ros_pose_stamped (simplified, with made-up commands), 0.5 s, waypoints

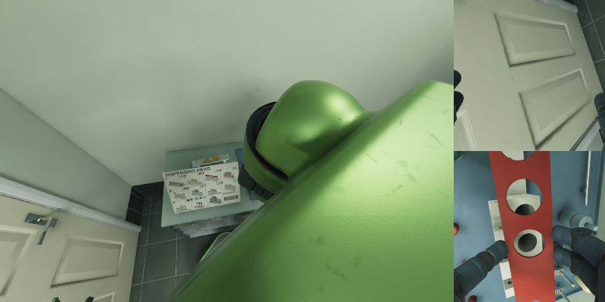R 144 -688 141, 29 -19 -94, 74 -58 34, 40, tips 0 -29 145, 12 29 146, -12 29 146. L 427 421 197, 68 18 -71, -68 -18 -71, 126, tips 0 75 145, 12 -74 147, -12 -74 147. Base. Head -52 55. Camera 76 -59 1003, 35 -45 -82, -79 -61 0
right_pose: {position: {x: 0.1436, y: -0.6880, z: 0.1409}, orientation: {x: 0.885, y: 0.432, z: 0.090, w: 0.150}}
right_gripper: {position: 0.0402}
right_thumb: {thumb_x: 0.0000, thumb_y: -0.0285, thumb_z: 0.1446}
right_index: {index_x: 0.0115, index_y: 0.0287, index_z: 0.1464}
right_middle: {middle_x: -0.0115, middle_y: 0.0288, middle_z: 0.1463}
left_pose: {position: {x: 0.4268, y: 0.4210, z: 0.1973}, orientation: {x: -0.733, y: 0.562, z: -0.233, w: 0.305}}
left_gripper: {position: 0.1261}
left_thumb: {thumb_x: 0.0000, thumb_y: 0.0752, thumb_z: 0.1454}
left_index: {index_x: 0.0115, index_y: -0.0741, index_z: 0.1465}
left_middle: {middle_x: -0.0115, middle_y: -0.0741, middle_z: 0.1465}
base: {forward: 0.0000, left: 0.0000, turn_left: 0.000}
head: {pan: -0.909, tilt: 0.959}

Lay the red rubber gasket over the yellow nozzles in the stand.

right_pose: {position: {x: 0.2430, y: -0.7181, z: 0.1409}, orientation: {x: 0.877, y: 0.429, z: 0.109, w: 0.186}}
right_gripper: {position: 0.0252}
right_thumb: {thumb_x: 0.0000, thumb_y: -0.0085, thumb_z: 0.1384}
right_index: {index_x: 0.0115, index_y: 0.0110, index_z: 0.1415}
right_middle: {middle_x: -0.0115, middle_y: 0.0112, middle_z: 0.1415}
left_pose: {position: {x: 0.4271, y: 0.4208, z: 0.1973}, orientation: {x: -0.733, y: 0.562, z: -0.233, w: 0.304}}
head: {pan: -0.907, tilt: 0.959}
